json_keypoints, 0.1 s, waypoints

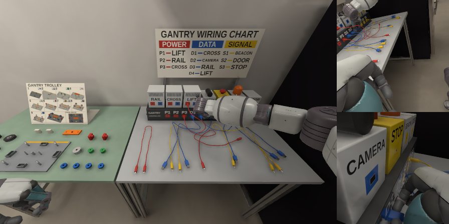R 878 -304 44, 45 0 -89, 5 -100 2, 2, tips 21 43 132, 26 76 136, 9 56 79. L 294 413 144, -22 -13 -97, -50 86 0, 11, tips 24 -36 133, 26 -81 135, 8 -54 93. Base. Head 0 37. Camera 201 -1 606, 80 0 -60, 0 -100 0
{"right": {"points": [824.5, -303.8, 151.0, 877.9, -292.4, 43.6, 879.1, -314.7, 44.1], "thumb": [21.0, 43.2, 132.1], "index": [26.3, 75.6, 135.7], "middle": [8.8, 56.2, 78.5]}, "left": {"points": [320.2, 428.2, 259.7, 285.8, 426.2, 143.7, 301.6, 399.0, 143.8], "thumb": [24.2, -35.7, 133.3], "index": [26.1, -80.9, 135.1], "middle": [8.5, -54.2, 93.4]}, "base": [0.0, 0.0, 0.000], "head": [0.000, 0.647]}

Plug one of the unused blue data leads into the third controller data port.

{"right": {"points": [834.1, -301.7, 150.8, 887.3, -291.5, 43.3, 888.4, -311.6, 43.8], "thumb": [26.2, 59.7, 123.5], "index": [29.5, 58.0, 126.3], "middle": [8.8, 56.2, 78.6]}, "left": {"points": [322.9, 427.8, 258.9, 288.2, 425.8, 143.0, 304.2, 398.8, 142.9], "thumb": [24.1, -35.8, 133.3], "index": [25.9, -81.3, 135.3], "middle": [8.7, -54.0, 93.7]}, "base": [0.2, 0.1, 0.001], "head": [-0.003, 0.647]}
